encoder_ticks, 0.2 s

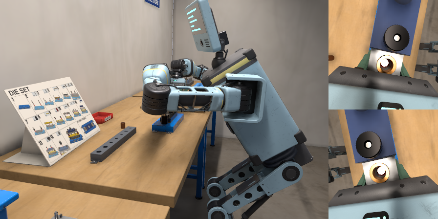R joints 126 68 -74 136 -70 74 -13, 383 -182 121, 6 47 -88, 99 -13 -1, 56. L joints 126 32 -76 119 -78 74 -9, 407 5 122, -6 -47 -88, -99 13 0, 56. Torso joints 289. Base. Camera 223 1329 420, 14 -96 -23, -99 -14 2
3484,2819,1203,3591,1249,2892,1895,56,3478,2407,1182,3406,1165,2892,1948,56,289,0,0,2048

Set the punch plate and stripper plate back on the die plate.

3469,2833,1201,3601,1238,2879,1879,46,3471,2418,1175,3416,1155,2885,1943,46,291,0,0,2048
